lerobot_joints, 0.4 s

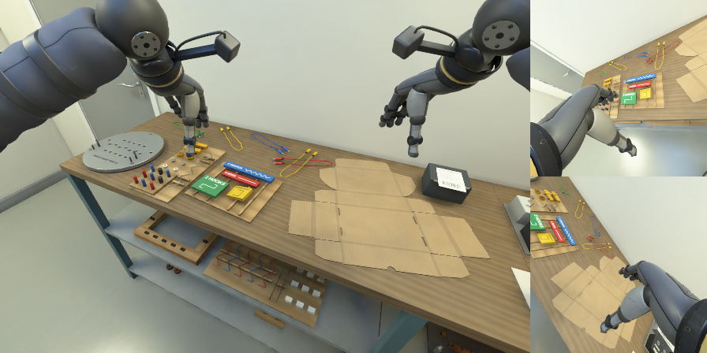R joints 96 53 -60 103 -107 98 -136, 548 -262 1240, 0 0 -100, 100 0 0, 96, tips 15 -12 123, 21 106 124, 4 106 125, -13 107 122, -28 104 102. L joints 102 35 -71 99 71 -97 60, 563 128 1233, 0 0 -100, -100 0 0, 96, tips 15 12 123, 21 -106 124, 4 -106 125, -13 -107 122, -28 -104 102. Torso joints 731. Base. Camera 135 -1 1456, 79 -1 -61, -1 -100 0
{"right_j1.pos": 96.0, "right_j2.pos": 52.8, "right_j3.pos": -60.0, "right_j4.pos": 103.1, "right_j5.pos": -106.8, "right_j6.pos": 98.2, "right_j7.pos": -135.8, "right_grip.pos": 100, "right_thumb_x.pos": 14.9, "right_thumb_y.pos": -12.1, "right_thumb_z.pos": 123.1, "right_index_x.pos": 21.1, "right_index_y.pos": 105.7, "right_index_z.pos": 124.2, "right_middle_x.pos": 4.0, "right_middle_y.pos": 106.3, "right_middle_z.pos": 125.3, "right_ring_x.pos": -12.5, "right_ring_y.pos": 106.7, "right_ring_z.pos": 121.6, "right_little_x.pos": -28.1, "right_little_y.pos": 104.4, "right_little_z.pos": 102.2, "left_j1.pos": 102.3, "left_j2.pos": 35.2, "left_j3.pos": -70.6, "left_j4.pos": 99.5, "left_j5.pos": 70.9, "left_j6.pos": -97.5, "left_j7.pos": 59.6, "left_grip.pos": 100, "left_thumb_x.pos": 15.1, "left_thumb_y.pos": 12.0, "left_thumb_z.pos": 123.1, "left_index_x.pos": 21.1, "left_index_y.pos": -105.7, "left_index_z.pos": 124.2, "left_middle_x.pos": 4.0, "left_middle_y.pos": -106.2, "left_middle_z.pos": 125.3, "left_ring_x.pos": -12.5, "left_ring_y.pos": -106.9, "left_ring_z.pos": 121.5, "left_little_x.pos": -28.1, "left_little_y.pos": -104.4, "left_little_z.pos": 102.2, "t1.pos": 730.5, "forward.pos": 0.0, "left.pos": 0.0, "turn_left.pos": 0.0}

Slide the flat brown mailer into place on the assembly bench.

{"right_j1.pos": 96.0, "right_j2.pos": 52.8, "right_j3.pos": -60.0, "right_j4.pos": 103.2, "right_j5.pos": -106.8, "right_j6.pos": 98.2, "right_j7.pos": -135.7, "right_grip.pos": 100, "right_thumb_x.pos": 14.9, "right_thumb_y.pos": -12.0, "right_thumb_z.pos": 123.1, "right_index_x.pos": 21.1, "right_index_y.pos": 105.6, "right_index_z.pos": 124.3, "right_middle_x.pos": 3.9, "right_middle_y.pos": 106.3, "right_middle_z.pos": 125.3, "right_ring_x.pos": -12.6, "right_ring_y.pos": 106.7, "right_ring_z.pos": 121.6, "right_little_x.pos": -28.2, "right_little_y.pos": 104.3, "right_little_z.pos": 102.2, "left_j1.pos": 102.3, "left_j2.pos": 35.3, "left_j3.pos": -70.6, "left_j4.pos": 99.6, "left_j5.pos": 70.9, "left_j6.pos": -97.5, "left_j7.pos": 59.7, "left_grip.pos": 100, "left_thumb_x.pos": 15.1, "left_thumb_y.pos": 12.0, "left_thumb_z.pos": 123.1, "left_index_x.pos": 21.1, "left_index_y.pos": -105.6, "left_index_z.pos": 124.2, "left_middle_x.pos": 4.0, "left_middle_y.pos": -106.2, "left_middle_z.pos": 125.3, "left_ring_x.pos": -12.5, "left_ring_y.pos": -106.9, "left_ring_z.pos": 121.5, "left_little_x.pos": -28.1, "left_little_y.pos": -104.4, "left_little_z.pos": 102.2, "t1.pos": 730.5, "forward.pos": 18.9, "left.pos": -2.1, "turn_left.pos": -13.0}
